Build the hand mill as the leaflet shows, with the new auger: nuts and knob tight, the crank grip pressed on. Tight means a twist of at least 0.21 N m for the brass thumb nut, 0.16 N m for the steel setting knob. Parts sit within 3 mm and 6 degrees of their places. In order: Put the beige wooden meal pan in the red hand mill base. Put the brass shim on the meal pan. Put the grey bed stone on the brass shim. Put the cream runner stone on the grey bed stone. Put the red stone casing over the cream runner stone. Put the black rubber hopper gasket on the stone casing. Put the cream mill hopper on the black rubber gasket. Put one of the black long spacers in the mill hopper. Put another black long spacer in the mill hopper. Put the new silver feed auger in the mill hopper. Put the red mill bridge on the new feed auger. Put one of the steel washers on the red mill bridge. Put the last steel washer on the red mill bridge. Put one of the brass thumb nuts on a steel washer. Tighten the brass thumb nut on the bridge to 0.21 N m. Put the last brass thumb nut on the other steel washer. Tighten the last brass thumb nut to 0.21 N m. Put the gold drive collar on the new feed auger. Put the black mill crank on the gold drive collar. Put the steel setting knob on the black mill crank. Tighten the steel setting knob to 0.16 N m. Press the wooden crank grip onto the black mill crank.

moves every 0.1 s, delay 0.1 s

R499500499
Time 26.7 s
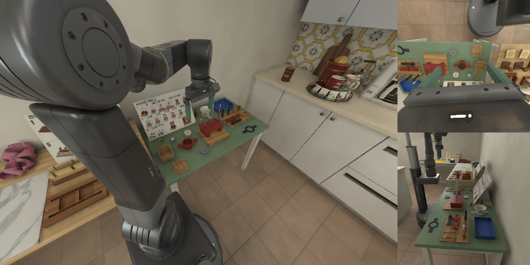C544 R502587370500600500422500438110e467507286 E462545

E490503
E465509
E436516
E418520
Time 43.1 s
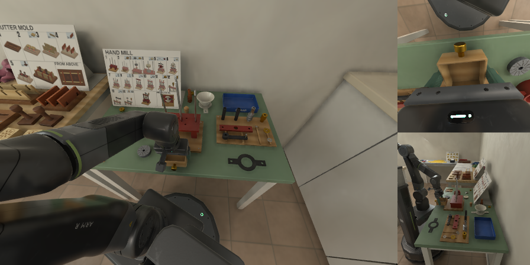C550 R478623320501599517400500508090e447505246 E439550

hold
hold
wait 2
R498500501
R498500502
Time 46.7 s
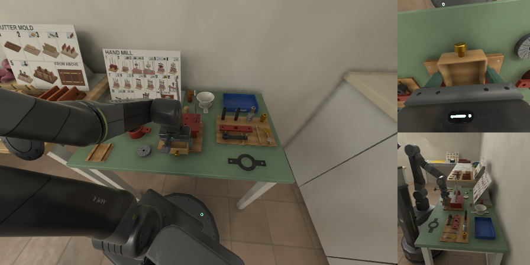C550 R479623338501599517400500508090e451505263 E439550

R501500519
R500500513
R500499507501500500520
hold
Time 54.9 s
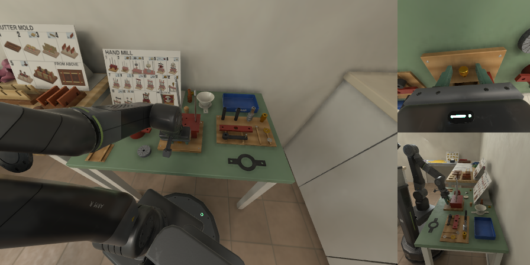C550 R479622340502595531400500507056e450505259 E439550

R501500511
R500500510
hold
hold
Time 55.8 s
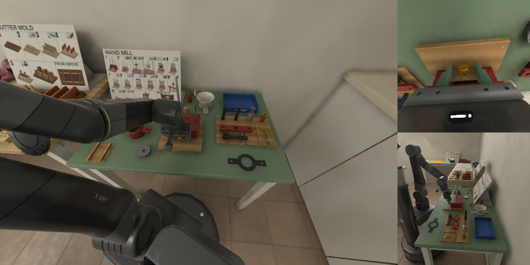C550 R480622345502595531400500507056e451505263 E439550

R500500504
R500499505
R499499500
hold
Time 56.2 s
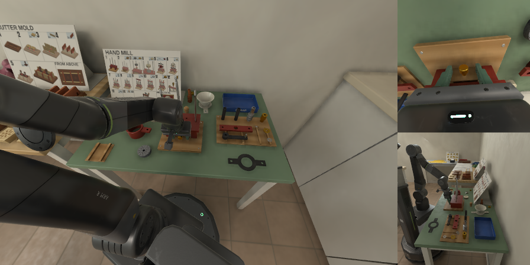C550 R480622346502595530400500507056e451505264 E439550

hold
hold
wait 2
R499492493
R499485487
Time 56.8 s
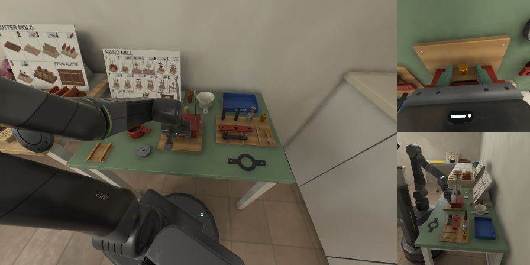C550 R479622345502595531400500507056e451505262 E439550

R499483483
R500484484500501500486
R510488488501502500500
R523492492502503499500
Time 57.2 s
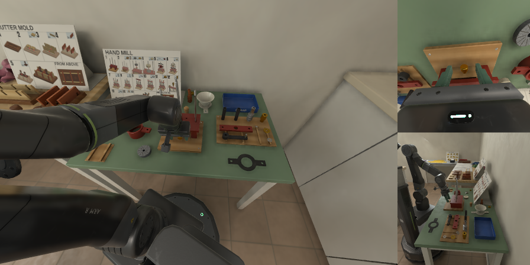C550 R480615338502595531400500508056e448505251 E439550

R540495495503505499500
R554495497504507499500
R562497499504508499500
R565499502504507499500
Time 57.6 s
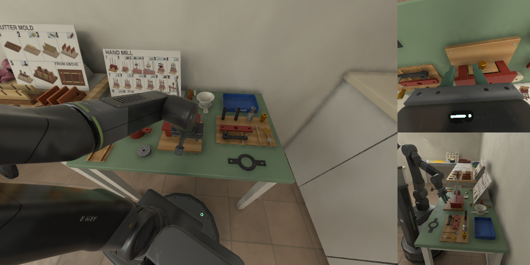C550 R499612337505593536401500516042e449505258 E439550

R565499506504507498500
R564498511504507498500
R564499516504506498500
R564500520503506498500
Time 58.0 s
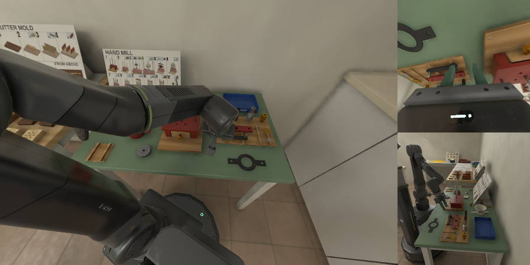C550 R527612340510591541403499526042e462506272 E439550

R561500522504507498500
R559500523505509497500
R560499523506510497500
R561499523507511497500
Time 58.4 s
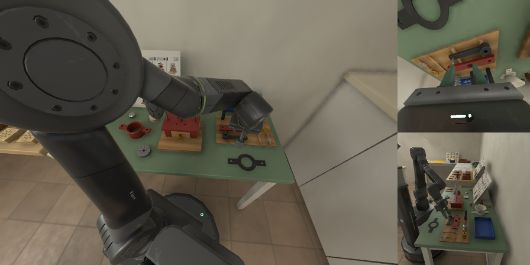C550 R554612349517588545407500536042e478511284 E439550

R560499521507512496500
R556499520507512496500
R545501517506510496500
R532504512504508496500
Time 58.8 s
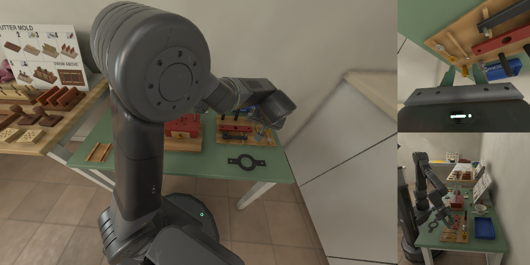C550 R580612358529582549414499551042e491518292 E439550

R517506506
R505507502501502499500
R500504501
hold
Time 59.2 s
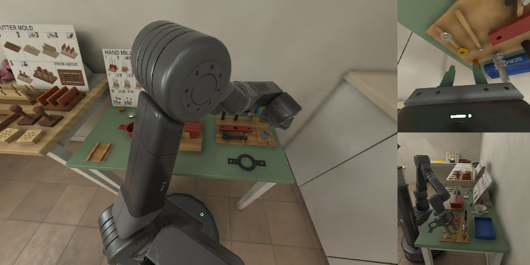C550 R586615360534580549417500556042e494521294 E439550

hold
hold
hold
R499505499
R499512499
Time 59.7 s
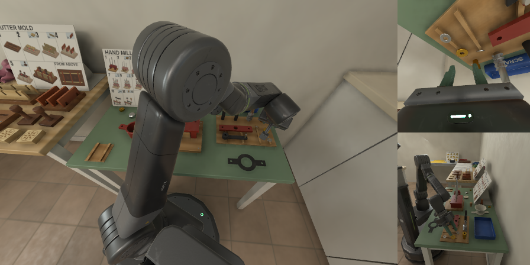C550 R586616360534580550417500556042e495521295 E439550

R499518499
R499520499
R499515499
R499509499
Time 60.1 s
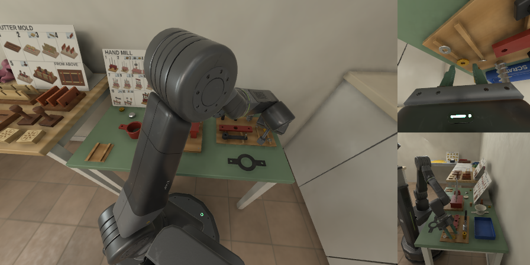C550 R586624360534580550417500556042e498523296 E439550

R498504499
hold
R499499500
R499499500500500500460
R499499500500500500460
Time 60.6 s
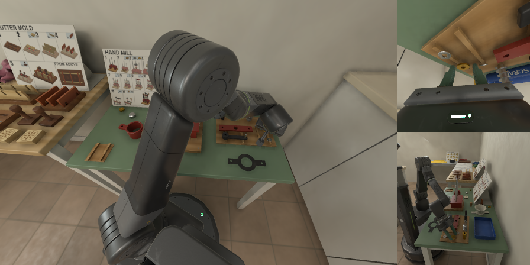C550 R586625360534580550417500556042e498523297 E439550

R499499500500500500460
R499499500500500500467
hold
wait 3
R499493499
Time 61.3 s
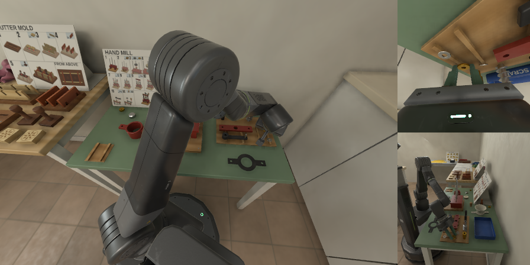C550 R586625360534580549417500556028e498523297 E439550

R497487499
R487480499
R475475498
R463466496
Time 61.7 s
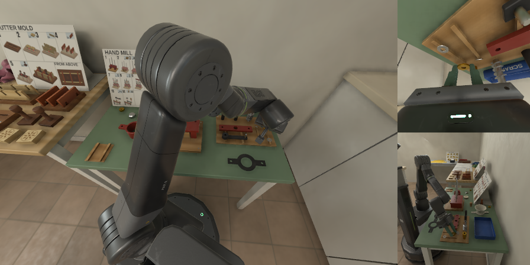C550 R581617359534580550417500556028e492519293 E439550

R454461496500499500500
R449460496
R447461497500499500500
R446461497
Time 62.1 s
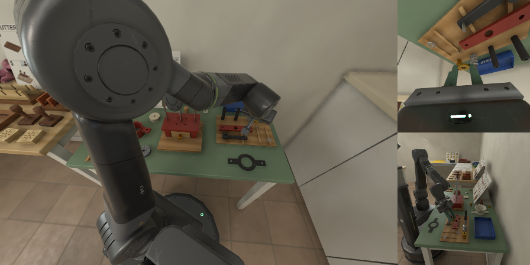C550 R560601358534580550417500556028e472509282 E439550

R446460497500498500500
R448459499500497501500
R449458501500497501500
R449458502500496500500
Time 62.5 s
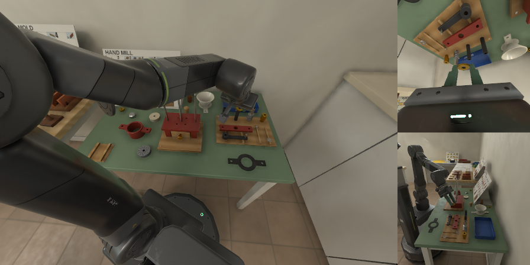C550 R538583357532580551415500553028e455505267 E439550

R448458503500494500500
R448458505500492501500
R447459507500489501500
R444462508500484500500
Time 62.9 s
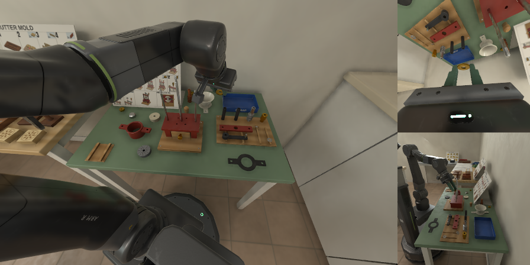C550 R515565359526580554410500543028e447505252 E439550

R441465508500479500500
R440470507500474501500
R441476505500471501500
R451487503500474501500
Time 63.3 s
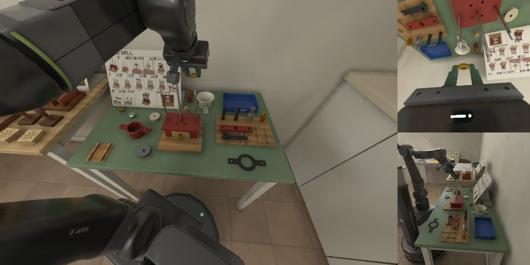C550 R490552362506580560400501509028e446506243 E439550

R465497501500480501500
R481504501500489501500
R492507501500496500500
R497506501
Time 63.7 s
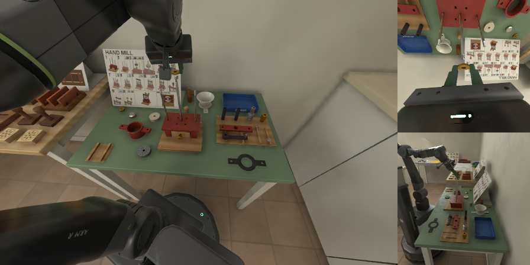C550 R481553362494580560400500490028e446506242 E439550

hold
hold
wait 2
R500500499501500500500
R501501498503500499500
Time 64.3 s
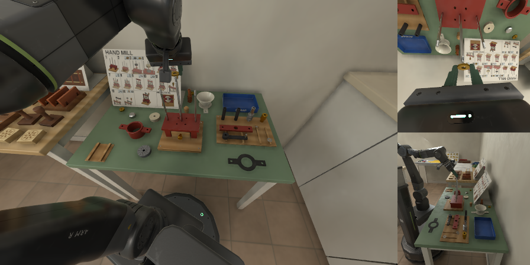C550 R481554362494580560400500490028e446506242 E439550

R501503498503500499500
R500504499
R500504500
R499504500
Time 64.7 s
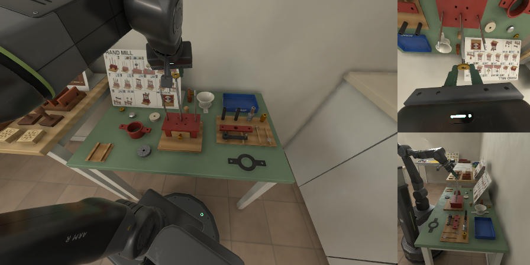C550 R481555362495578562400501490028e445506241 E439550

R499505499
R499505499
R499505500
R499506500
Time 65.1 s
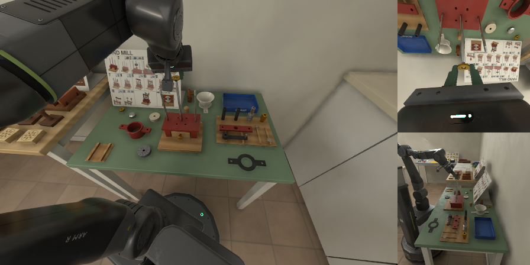C550 R481558362495578562400501490028e445506241 E439550

R499506500
R500505500
R500505500
R499505500
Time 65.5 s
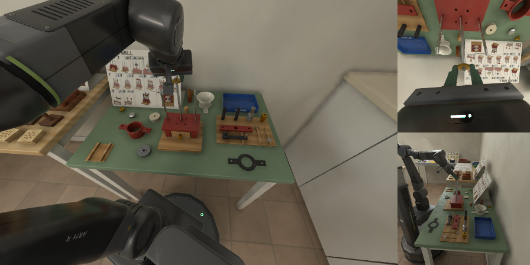C550 R481560362495578563400501490028e445506241 E439550

R499506500
R499500500
R499500500499500500500
hold
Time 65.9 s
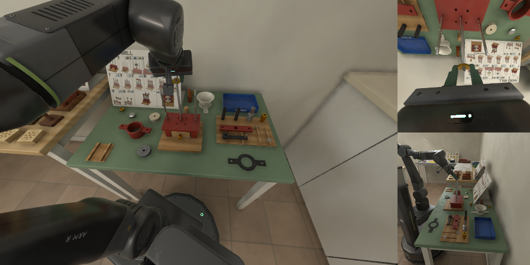C550 R481560362495578562400501490028e445506241 E439550

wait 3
R499500501
R499501502
R498501501
R497501501
R497501499
R499501498
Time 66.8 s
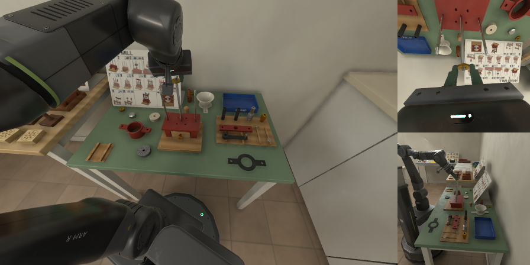C550 R481560362495578563400502490028e445506240 E439550

R500501498
R501501499
R502500500
R502500501
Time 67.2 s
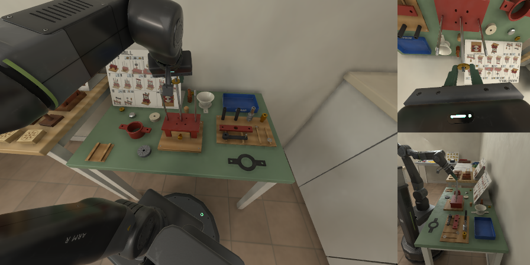C550 R481560361495578563400502490028e445506240 E439550

R501500502
R500500503
R499500503
R498500503
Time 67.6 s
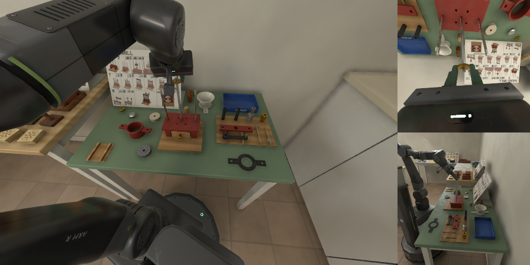C550 R481560362495578562401501490028e445506241 E439550

R498501502
R499501500
hold
hold
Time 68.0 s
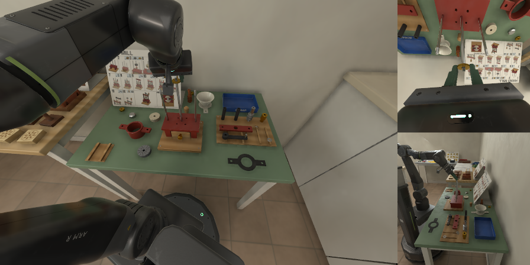C550 R481560362495578562400502490028e445506241 E439550

hold
R499501501
R499503501
R499504501
R499504501
hold
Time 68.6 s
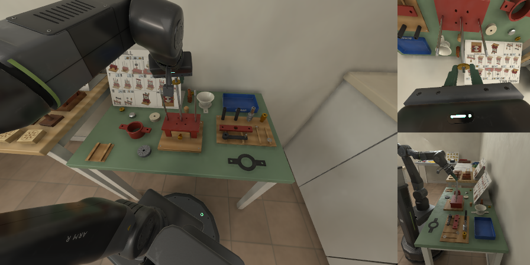C550 R481561362495578562400501490028e445506241 E439550

hold
hold
R499507500
R499515500
R499526499
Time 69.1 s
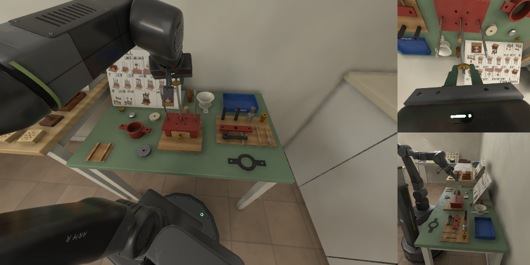C550 R481563361495578562400502490028e445506241 E439550

R499535499
R500539500
R500540500
R499540500
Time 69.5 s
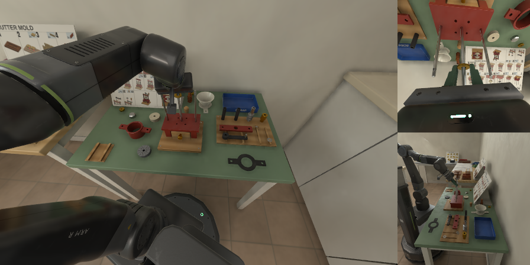C550 R481579361495578562400501490028e446506245 E439550

R499539500
R499539500
R499539500
R499535501
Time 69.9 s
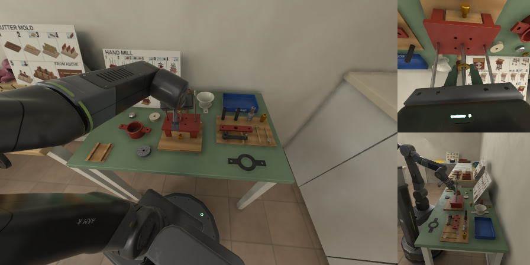C550 R481596361495578562400501490028e448505253 E439550

R499530501
R499521501
R499513500
R499505500
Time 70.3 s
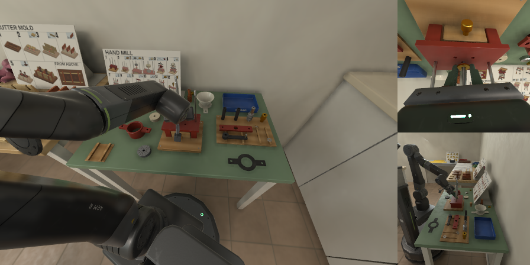C550 R481608361495578562400502490028e450504259 E439550

hold
hold
R499501500500500500515
R499501500500500500512
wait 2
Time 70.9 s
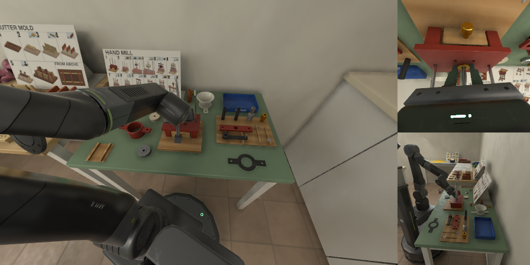C550 R481608361495578563400501490034e450504260 E439550

hold
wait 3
R499495496
R498489491500499500500
R493486482500493500500
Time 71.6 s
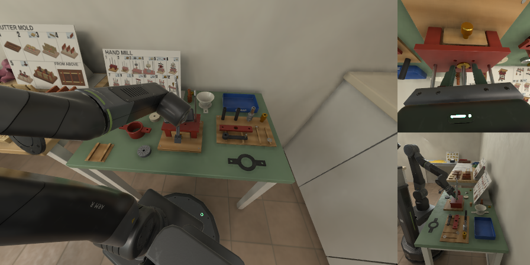C550 R481607360495578563401501490040e449505256 E439550

R485488474499485499530
R472492466497474499500
R460498460496465499500
R451505463497461499500
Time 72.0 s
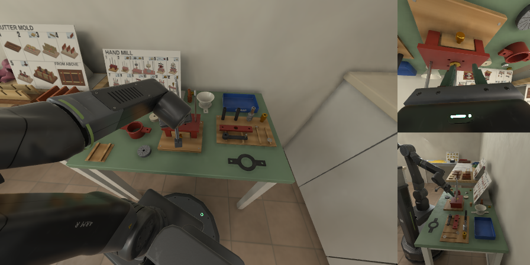C550 R472603348478580556408502462040e445506245 E439550

R446512468497459499500
R446517474497459499500
R449520479497461498500
R459520484498466498500
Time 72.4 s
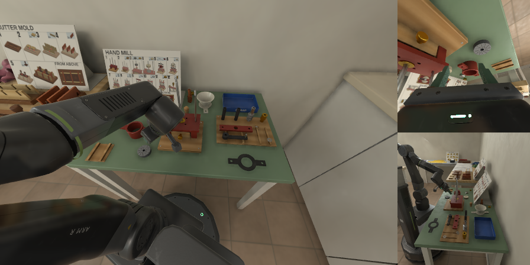C550 R449609335453582532445501416070e448505247 E439550

R470518488498474499500
R483516493499485499500
R492513497500493500500
R497507499500498500500
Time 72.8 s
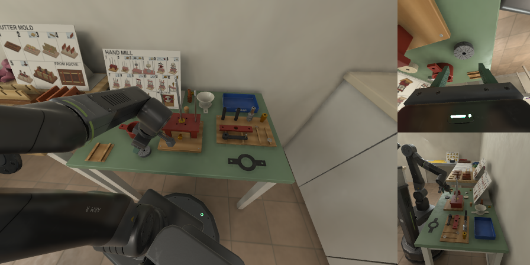C550 R439616331448584514475501403070e450505255 E439550

hold
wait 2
R500500500
hold
hold
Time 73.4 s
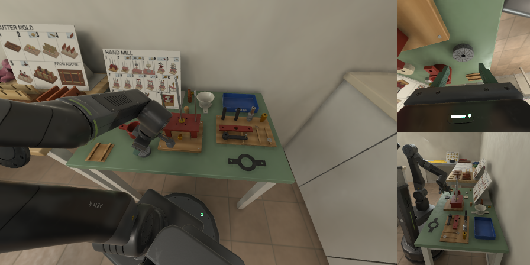C550 R438617331448584514475501403070e450505256 E439550

R500506500
R501513500
R502519500
R502521499
R501517499
